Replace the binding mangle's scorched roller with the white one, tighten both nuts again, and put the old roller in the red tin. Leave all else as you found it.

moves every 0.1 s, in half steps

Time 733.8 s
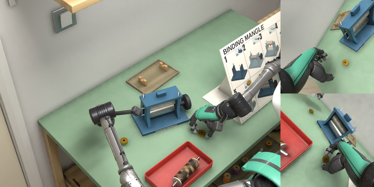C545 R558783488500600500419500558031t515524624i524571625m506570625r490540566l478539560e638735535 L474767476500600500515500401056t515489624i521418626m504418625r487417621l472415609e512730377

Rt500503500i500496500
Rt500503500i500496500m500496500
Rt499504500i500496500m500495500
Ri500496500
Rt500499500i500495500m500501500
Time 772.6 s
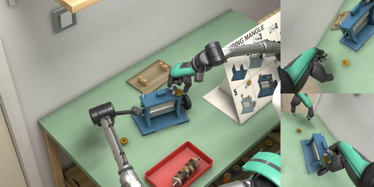C545 R535754510500600500409500540010t508529625i522562626m507544569r490542562l479540556e635724534 L474767476500600500515500401056t515489624i521418626m504418625r487417621l472415609e512730377

Rt511509498i494492497
Rt510510497i496491497
hold
Rt503498500i498502500
Rt502495500i499504500
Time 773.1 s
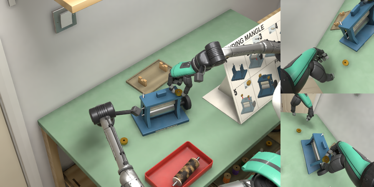C545 R535754510500600500409500540014t516526625i515565626m507544569r490542562l479540556e635724534 L474767476500600500515500401056t515489624i521418626m504418625r487417621l472415609e512730377

Rt499495500
Rt493498500i506502500
R500500500t486503500i512498500
Rt484507500i515494500
Rt489508500i511492500
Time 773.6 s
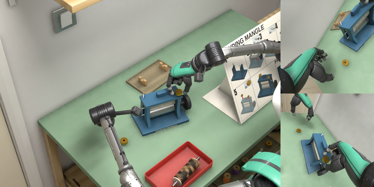C545 R535754510500600500409500541012t501527625i529564626m507544569r490542562l479540556e635724534 L474767476500600500515500401056t515489624i521418626m504418625r487417621l472415609e512730377

Rt497509500i503491499
Rt505510499i496490498
Rt508511499i493490497
Rt509506500i495493498
Rt509505500i495493498
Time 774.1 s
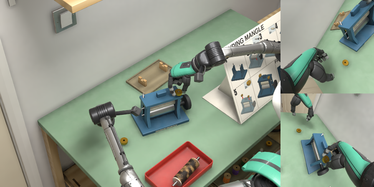C545 R535754510500600500409500541003t501533625i529558626m507544569r490542562l479540556e635724534 L474767476500600500515500401056t515489624i521418626m504418625r487417621l472415609e512730377

Rt510505499i495494498
Rt510505498i493494497
Rt511506498i493494497
Rt512507498i493493497
Rt512508498i494492497
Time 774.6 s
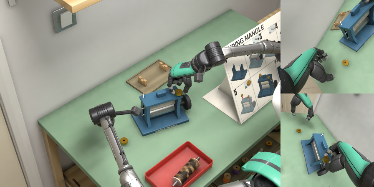C545 R535754510500600500409500540011t509528625i520563626m507544569r490542562l479540556e635724534 L474767476500600500515500401056t515489624i521418626m504418625r487417621l472415609e512730377

Rt511510497i495491497
hold
Rt504499500i498501500
Rt502496500i499504500
Rt501496500i500504500
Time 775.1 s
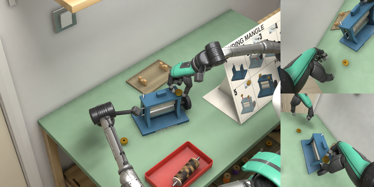C545 R535754510500600500409500541016t517525625i515566626m507544569r490542562l479540556e635724534 L474767476500600500515500401056t515489624i521418626m504418625r487417621l472415609e512730377

Rt495497500i503503500
Rt488501500i510499500
Rt484505500i515495500
Rt486508500i514493500
Rt494509499i506492499
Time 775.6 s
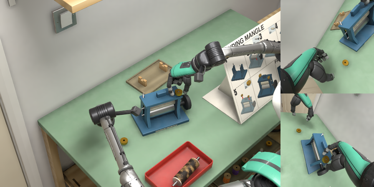C545 R535754510500600500409500541010t499528625i532562626m507544569r490542562l479540556e635724534 L474767476500600500515500401056t515489624i521418626m504418625r487417621l472415609e512730377

Rt503510499i498491498
Rt508511499i494489497
Rt509506500i494492498
hold
Rt509505500i495494498
Rt510505499i494494497
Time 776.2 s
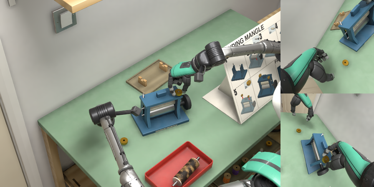C545 R535754510500600500409500541004t502532625i528559626m507544569r490542562l479540556e635724534 L474767476500600500515500401056t515489624i521418626m504418625r487417621l472415609e512730377

Rt511505498i493494497
Rt512506498i493494497
Rt512508498i493493497
Rt511509498i494492498
Rt510510497
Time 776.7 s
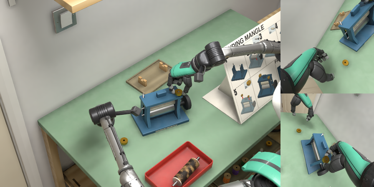C545 R535754510500600500409500540012t511527625i517564626m507544569r490542562l479540556e635724534 L474767476500600500515500401056t515489624i521418626m504418625r487417621l472415609e512730377

Rt506500500i498500500
Rt503497500i499503500
Rt501495500i499504500
Rt498496499i501503499
Rt491499500i507501500
